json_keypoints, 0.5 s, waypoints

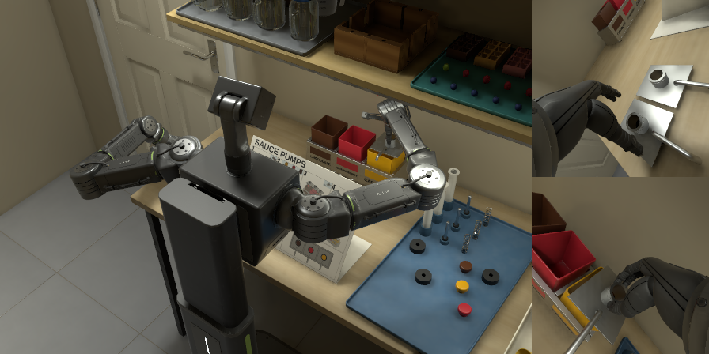R 619 -128 204, -1 1 -100, 97 25 -1, 28, tips 13 18 104, 20 58 105, 5 59 105, -9 35 47, -18 35 43. L 254 472 78, 1 0 -100, -87 49 -1, 81, tips 13 11 103, 20 -89 104, 5 -90 105, -9 -34 56, -18 -33 50. Base. Camera -767 -805 1391, 56 50 -66, 62 -78 -6
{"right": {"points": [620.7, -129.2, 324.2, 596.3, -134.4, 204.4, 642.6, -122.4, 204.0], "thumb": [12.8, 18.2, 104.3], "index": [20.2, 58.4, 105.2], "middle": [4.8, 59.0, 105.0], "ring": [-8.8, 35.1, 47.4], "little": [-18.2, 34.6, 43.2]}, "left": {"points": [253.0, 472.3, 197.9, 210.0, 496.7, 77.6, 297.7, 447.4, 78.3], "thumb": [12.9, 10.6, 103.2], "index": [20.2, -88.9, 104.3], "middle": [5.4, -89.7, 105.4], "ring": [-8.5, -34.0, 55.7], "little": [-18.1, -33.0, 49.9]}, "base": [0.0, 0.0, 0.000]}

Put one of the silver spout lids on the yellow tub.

{"right": {"points": [624.6, -115.6, 318.2, 608.1, -118.5, 198.2, 640.5, -111.1, 198.2], "thumb": [14.9, 40.0, 97.7], "index": [19.0, 47.5, 103.0], "middle": [4.5, 48.5, 101.9], "ring": [-9.0, 35.2, 47.0], "little": [-17.8, 34.7, 43.4]}, "left": {"points": [252.7, 472.1, 198.1, 209.8, 496.5, 77.7, 297.5, 447.3, 78.4], "thumb": [13.2, 10.5, 103.3], "index": [20.2, -89.0, 104.7], "middle": [5.5, -90.4, 105.0], "ring": [-8.9, -33.9, 56.0], "little": [-17.9, -33.1, 49.9]}, "base": [-0.1, 0.0, 0.000]}
